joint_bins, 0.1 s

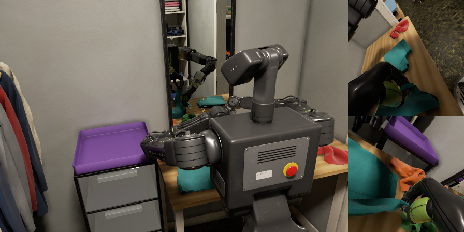R joints 79 28 -86 69 107 -51 -41, 582 -52 897, 2 8 -100, 31 95 9, 0, tips 16 43 122, 21 57 125, 5 56 125, -13 51 122, -28 54 109. L joints 65 18 -70 123 65 -79 17, 308 -71 943, -1 5 -100, -17 98 5, 0, tips 16 -45 122, 19 -59 125, 4 -59 125, -13 -54 122, -27 -55 109. Torso joints 404. Base. Camera -626 400 1580, 90 -19 -40, -23 -97 -6

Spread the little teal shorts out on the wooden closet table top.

129 124 128 126 126 128 131 0 128 128 128 128 128 128 128 128 128 128 128 128 128 128 128 128 136 132 134 134 127 126 0 128 128 128 128 128 128 128 128 128 128 128 128 128 128 128 128 128 128 128
